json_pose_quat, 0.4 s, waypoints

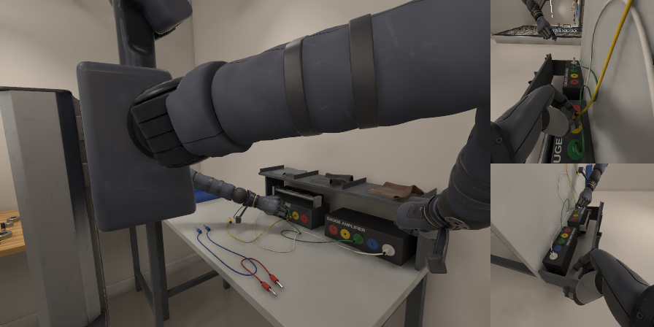R 602 -318 170, 79 0 -62, 0 100 0, 12, tips 14 28 124, 15 66 125, 7 43 74, -10 40 66, -22 39 60. L 609 182 48, 81 -15 -57, -4 95 -31, 1, tips 16 -36 124, 16 -59 125, 6 -45 63, -10 -43 56, -22 -42 51. Base. Camera -24 -542 432, 51 85 -15, 86 -52 -2
{"right": {"position": [0.602, -0.318, 0.170], "rotation": [0.438, 0.002, 0.899, -0.001], "gripper": 0.012, "thumb": [0.014, 0.028, 0.124], "index": [0.015, 0.066, 0.125], "middle": [0.007, 0.043, 0.074], "ring": [-0.010, 0.040, 0.066], "little": [-0.022, 0.039, 0.060]}, "left": {"position": [0.609, 0.182, 0.048], "rotation": [0.444, -0.090, 0.882, -0.128], "gripper": 0.001, "thumb": [0.016, -0.036, 0.124], "index": [0.016, -0.059, 0.125], "middle": [0.006, -0.045, 0.063], "ring": [-0.010, -0.043, 0.056], "little": [-0.022, -0.042, 0.051]}, "base": [0.000, 0.000, 0.000]}

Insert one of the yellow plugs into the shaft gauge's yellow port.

{"right": {"middle": [0.007, 0.044, 0.074], "ring": [-0.010, 0.041, 0.065], "little": [-0.021, 0.039, 0.060]}, "left": {"position": [0.613, 0.180, 0.046], "gripper": 0.000, "thumb": [0.017, -0.051, 0.119], "index": [0.018, -0.043, 0.119], "ring": [-0.011, -0.042, 0.056], "little": [-0.021, -0.041, 0.051]}}
